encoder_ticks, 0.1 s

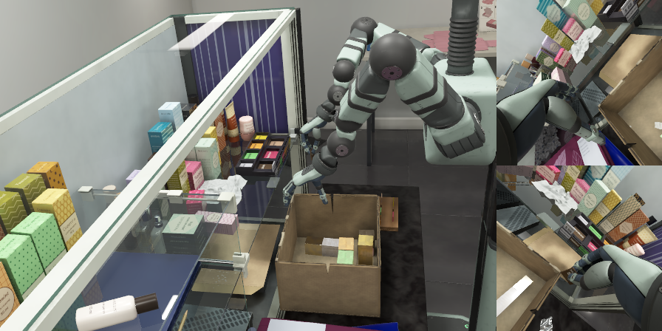R joints 116 33 66 124 61 21 1, 469 -88 358, -5 17 -98, 100 1 -5, 0, tips 13 33 104, 18 45 105, 4 43 106, -11 39 102. L joints 152 27 14 138 26 21 -9, 436 225 368, 1 1 -100, -100 -1 -1, 81, tips 13 10 103, 18 -89 104, 3 -89 105, -11 -90 102. Torso joints 824. Base. Camera 221 1354 1093, 27 -84 -46, -96 -25 -11
3371,2419,2796,3457,2737,2292,2061,0,13,33,104,18,45,105,4,43,106,-11,39,102,3782,2353,2202,3613,2342,2292,1947,81,13,10,103,18,-89,104,3,-89,105,-11,-90,102,824,0,0,2048

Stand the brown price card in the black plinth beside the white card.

3387,2385,2823,3371,2719,2222,2032,0,14,41,102,17,41,103,4,39,103,-11,39,102,3782,2353,2202,3613,2341,2292,1947,81,13,10,103,18,-89,104,3,-89,105,-11,-90,102,823,0,0,2048
